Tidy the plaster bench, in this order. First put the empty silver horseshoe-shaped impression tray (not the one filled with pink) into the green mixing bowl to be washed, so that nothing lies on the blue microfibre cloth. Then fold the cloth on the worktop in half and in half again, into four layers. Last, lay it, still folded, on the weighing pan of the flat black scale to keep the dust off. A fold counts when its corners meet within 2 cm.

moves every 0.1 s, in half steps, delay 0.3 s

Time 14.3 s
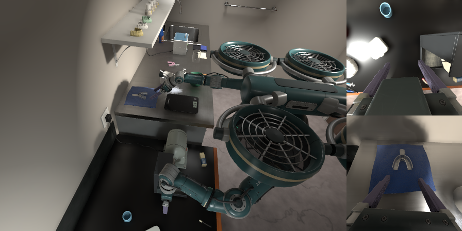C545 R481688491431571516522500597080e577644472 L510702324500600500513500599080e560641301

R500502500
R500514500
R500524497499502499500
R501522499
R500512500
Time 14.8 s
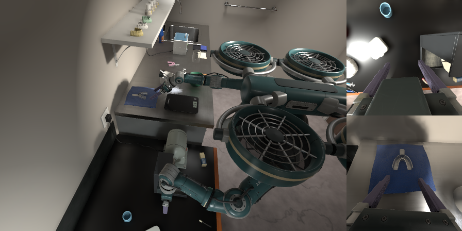C545 R481688491431571516522500597080e577644472 L510702324500600500513500599080e560641301

R500506500 L500500500
R500504497
R510504484
R520504472500498500500
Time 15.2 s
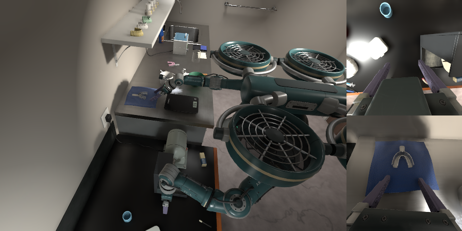C545 R481692491432571516523500597080e577645471 L510702324500600500513500599080e560641301

R527506462500496500500
R527504459
R525504457
R527504459499498499500
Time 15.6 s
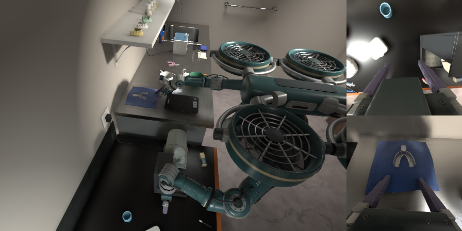C545 R483693488431571516523500597080e579647473 L509702324500600500513500599080e560641301

R527504459499496499500
R525504463
R515504476
R507504490
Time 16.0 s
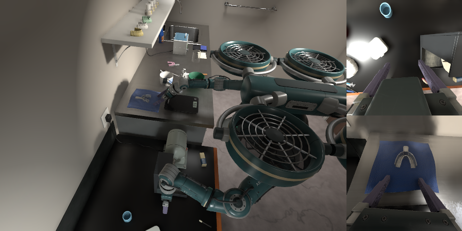C545 R487693481431571516522500598080e585650476 L509702324500600500513500599080e560641301

hold
hold
R499478499500500500500
R490458496500504500490
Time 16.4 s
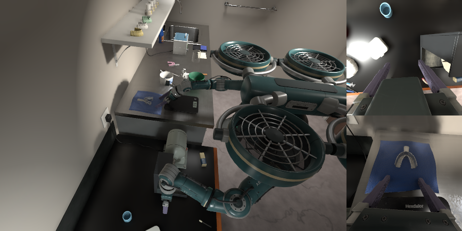C545 R491693475431571514520500598080e587651477 L510702324500600500513500599080e560641301

R458450492500514503490
R429460489500526506460
R428472488501526507460
R446484489503520506462
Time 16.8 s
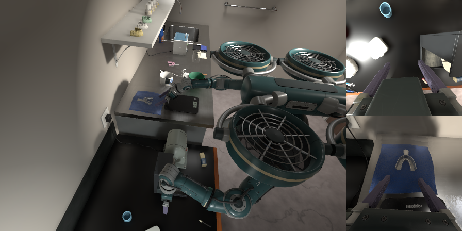C545 R490689475431571515521500598080e586649477 L510702323500600500513500599080e560641301

R469492494501512504500
R483496497501508504500
R492498500501504501500
hold
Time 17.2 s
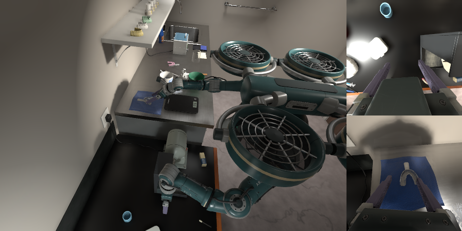C545 R478683473432568526536500593070e574647466 L509702323500600500513500599080e560641301

hold
hold
R494514503
R489528506
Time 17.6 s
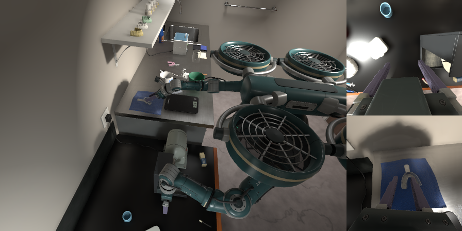C545 R475682473432567529539500592036e571646463 L510702323500600500513500599080e560641301

R487534507
R492532506
R494530503
R499526501
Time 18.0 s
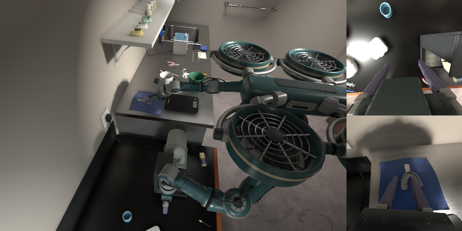C545 R474686473432567529539500592036e570646462 L510702323500600500513500599080e560641301

R500516500
R500506500501500501500
hold
R500500500500500500464
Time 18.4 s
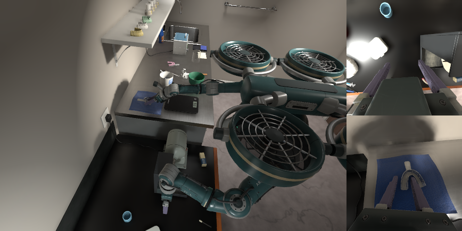C545 R473691474432567529539500592036e569647459 L510702323500600500513500599080e560641301

hold
hold
R500498500
hold
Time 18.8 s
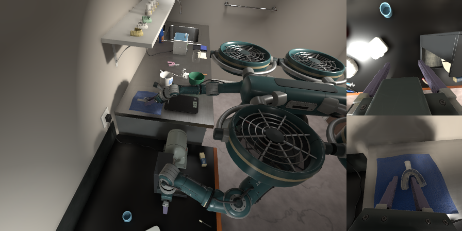C545 R473692474432567529539500592036e569647459 L510702323500600500513500599080e560641301

hold
R500496500
R504476499
R508452497
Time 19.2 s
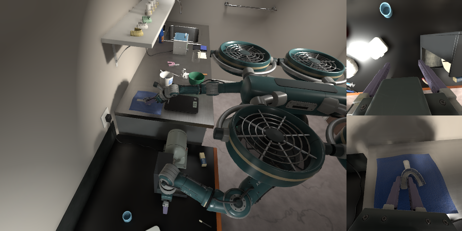C545 R473692474432567529539500592019e569647459 L510702323500600500513500599080e560641301

R511428494
R513416496
R513422496
R510440496
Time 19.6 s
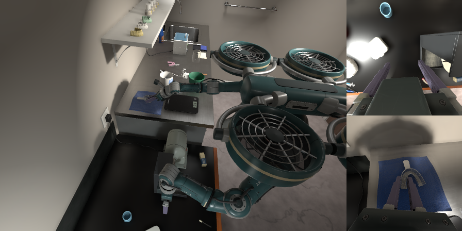C545 R474685474432567529539500592019e570646461 L510702323500600500513500599080e560641301

R506466497
R501486499
hold
hold
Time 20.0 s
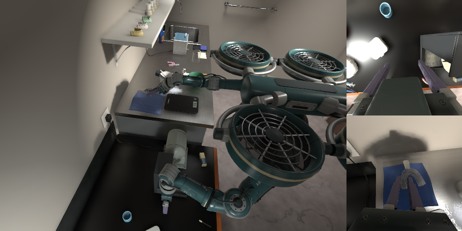C545 R476671472432567529539500592019e571642466 L510702323500600500513500599080e560641301

R523496514499502499500
R548490531497506494500
R572484549494510489500
R586482558493512484500
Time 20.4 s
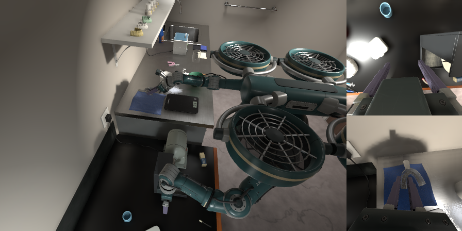C545 R477671472432567529539500592019e571642466 L510702323500600500513500599080e560641301

R595480560493514484500
R599480562494514483500
R599482562493514482500
R598482563493516482500
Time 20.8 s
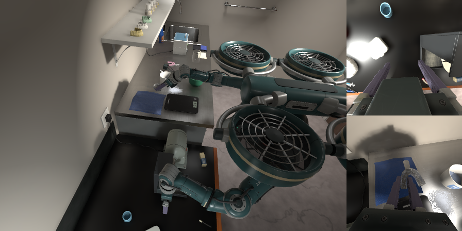C545 R492667482439573531545501589019e578641475 L510702323500600500513500599080e560641301

R599484565491516480500
R601484563491516480500
R601486563490518479500
R602488562490520479500
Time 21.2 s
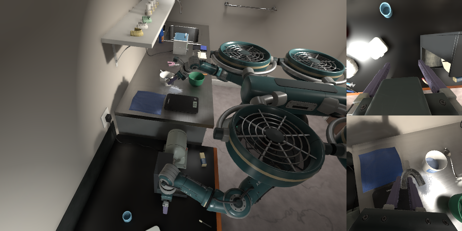C545 R511663494450580533554499584019e589638485 L510702323500600500513500599080e560641301

R602492562490520479500
R602492562490520479500
R602492562490520476500
R602494562489520475500
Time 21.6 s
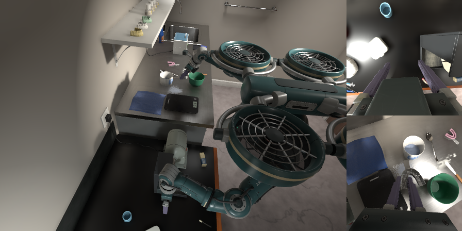C545 R531661507466588532564497577019e600632491 L510702323500600500513500599080e560641301

R596500559487520473500
R588510556486518472500
R554534542480512469500
R517556525479506468500
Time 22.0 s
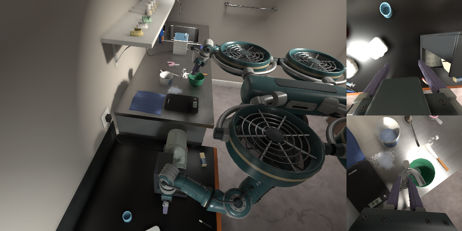C545 R549660517482594529571492570019e610627494 L510702323500600500513500599080e560641301

R494564511483502475500e429510483
R490560507490500482500e450502485
R493552507494500489500
R493546504494498492500
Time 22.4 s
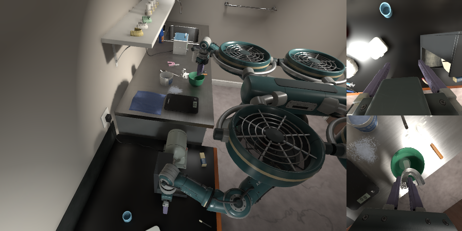C545 R560667526506599515575486565019e604628493 L510702323500600500513500599080e560641301

R494530503
hold
hold
hold
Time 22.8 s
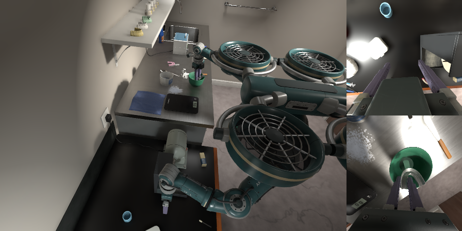C545 R559676527513599510574483565019e596628490 L510702323500600500513500599080e560641301

R500500503500500500510
R501500504500500500509
R500500503
hold
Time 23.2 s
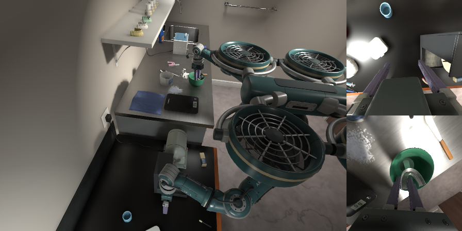C545 R559678528514599510573483566019e595629489 L510702323500600500513500599080e560641301

hold
R499496501
R494478500506500503500
R484458499511500508492
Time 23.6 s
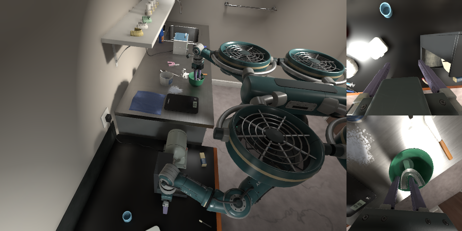C545 R559678528514599510573483566028e594629489 L510702323500600500513500599080e560641301

R467450493516494515500
R446454486516488524500
R421472475517476534500
R398490464516466544500
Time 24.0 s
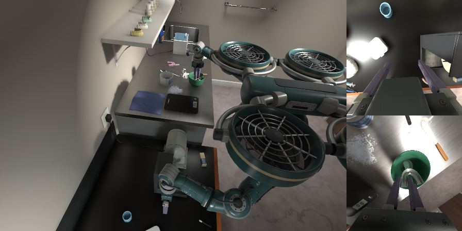C545 R558674528512598514574482565020e596628490 L510702323500600500513500599080e560641301

R387504455516462547500
R385508451514462548500
R387516450514464545500
R388522451513464541500
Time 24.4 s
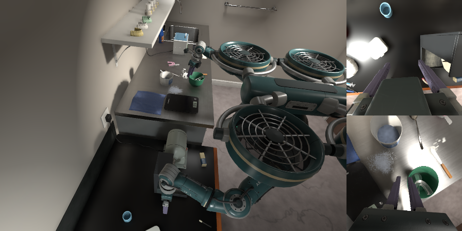C545 R540668523483595526564491576020e600629491 L510702323500600500513500599080e560641301

R392532452511468537500
R397538454510472535500
R401544455510474532500
R405544457510476530500
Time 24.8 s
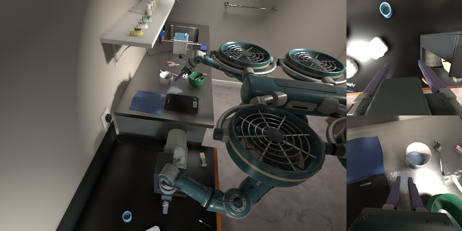C545 R518671513450583526545499589020e602633491 L510702323500600500513500599080e560641301

R426536466510482524500
R448528476506486517500
R470516487504492510500
R484508496503496506500
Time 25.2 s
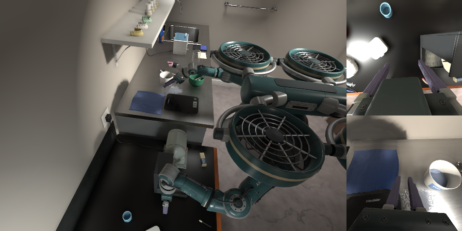C545 R499679504430569521529501596020e597641487 L510702323500600500513500599080e560641301

R494504497
hold
R499502499
hold
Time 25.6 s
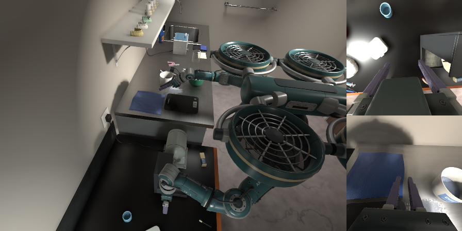C545 R493682501425564519525500597020e593645484 L510702323500600500513500599080e560641301

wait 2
R492508503
R477522503499498501500
R465534502
R460540503
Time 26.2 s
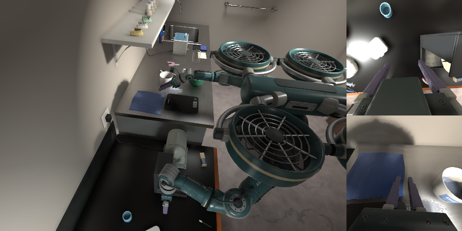C545 R493682501425563519524500597020e593645484 L510702323500600500513500599080e560641301

R467540502
R482538501
R493528501
R499518501
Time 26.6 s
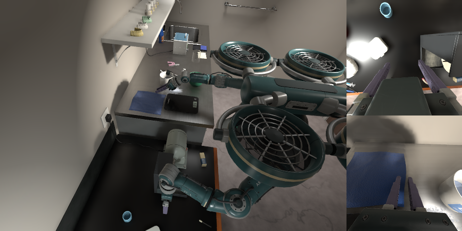C545 R486689502424563518523501597020e587647479 L510702323500600500513500599080e560641301

hold
hold
R504510499
R504508499
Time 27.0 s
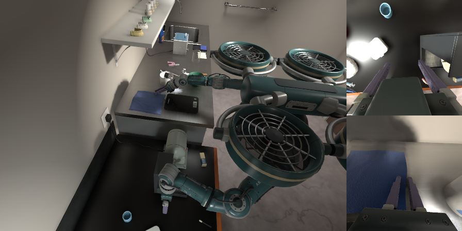C545 R484693502424562518523501597020e583647476 L509702324500600500513500599080e560641301

R506508497500500497493
R504508496
R503508492501500499488
R504506490
R503508492500500497495
R501508490500500497500
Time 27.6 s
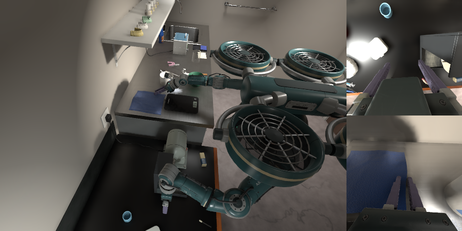C545 R484693502423562518523501597015e583647476 L509702324500600500513500599080e560641301

R501508490
R503508492
hold
hold
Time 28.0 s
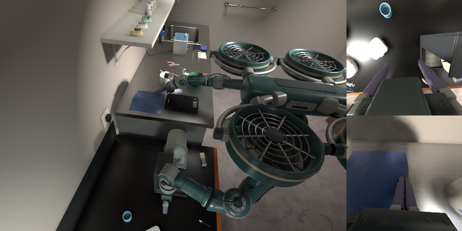C545 R484693501423562518523500597003e583648476 L509702324500600500513500599080e560641301

R503484486499500496500
R503468472497500494500
R497452452499498496500
R491450435500494497500
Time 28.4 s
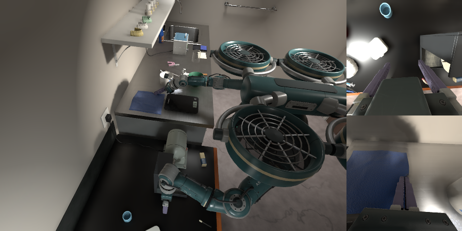C545 R484693500423562518523500597003e583648476 L509702324500600500513500599080e560641301

R487460419500492500500
R486472412500492500500
R484484411500492500500
R484494414500492500500
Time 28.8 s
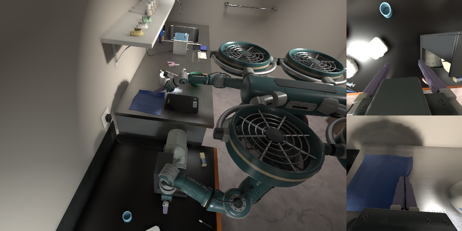C545 R483685491425564517522500598003e584646478 L510702324500600500513500599080e560641301

R486502415499492501500
R487508417499494501500
R487514425499494499500
R490522434
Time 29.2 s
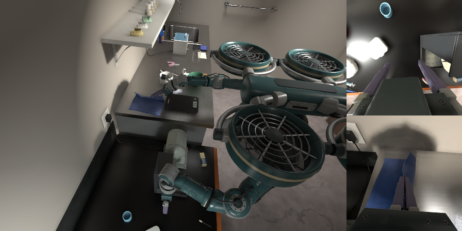C545 R480681474424564513517500599003e580646475 L510702324500600500513500599080e560641301

R491526446500496500500
R494530455
R496528467
R497524480
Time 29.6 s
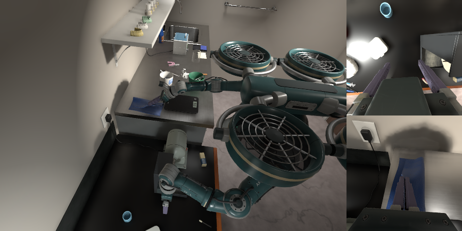C545 R478683459424564510513500599003e576649469 L510702323500600500513500599080e560641301

R499516490500498500500
R500510494
hold
R499502499
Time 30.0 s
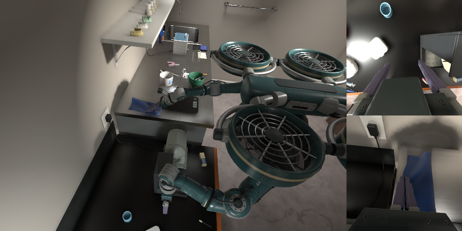C545 R477688452424564509512500599003e575651464 L510702323500600500513500599080e560641301

hold
hold
hold
R503502497
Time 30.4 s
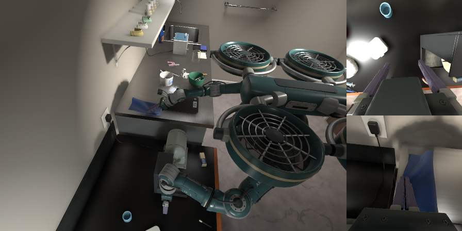C545 R477690451424564509511500599003e575652464 L510702323500600500513500599080e560641301

R504502496500500500520
hold
hold
hold
hold
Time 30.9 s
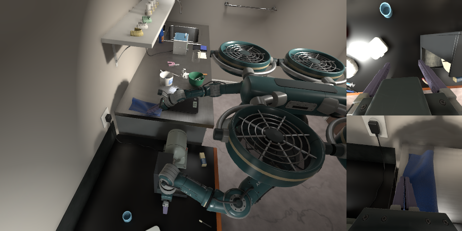C545 R477690451424564509511500599003e575652464 L510702323500600500513500599080e560641301

hold
R500496500
R506476500
R511454500497504500504
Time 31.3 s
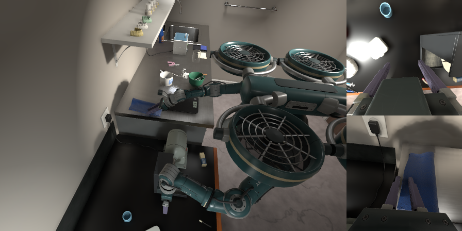C545 R477690450424564509511500599023e575652464 L510702323500600500513500599080e560641301

R518446504490516496500
R521452507482530490500
R525464508473544487500
R527478510467552485500
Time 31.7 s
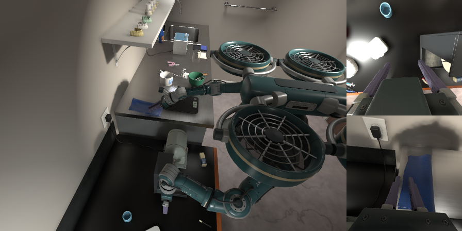C545 R478685450424564509513501599023e575651465 L510702323500600500513500599080e560641301

R528486511465556485500
R527490510463556483500
R527494510463556483500
R527498510465558482500
